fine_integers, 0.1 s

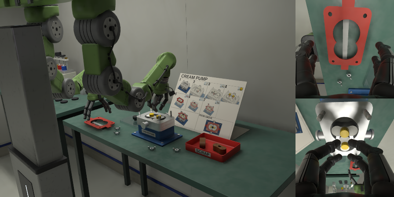R 495 -10 1012, 0 34 -94, -100 -1 0, 14, tips 19 -15 147, 18 15 147, -18 14 147, -18 -14 146. L 392 379 920, 0 0 -100, 100 0 0, 126, tips 18 74 146, 18 -74 146, -18 -74 146, -18 74 146. Base. Camera -444 -1004 1465, 64 71 -29, 73 -68 -7
49507,-1049,101154,-20379,20247,3604,1440,1873,-1549,14688,1842,1490,14723,-1842,1363,14665,-1842,-1410,14600,39201,37867,92042,-22153,-22246,-3,12610,1823,7385,14644,1842,-7440,14633,-1842,-7436,14619,-1842,7443,14620,0,0,0

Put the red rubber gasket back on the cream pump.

49477,-983,101572,-20391,20243,3644,3647,1886,-2627,14653,1842,2646,14621,-1842,2641,14671,-1842,-2662,14608,39204,37875,92017,-22155,-22245,3,12610,1826,7377,14617,1842,-7431,14640,-1842,-7420,14609,-1842,7427,14609,-22,7,2
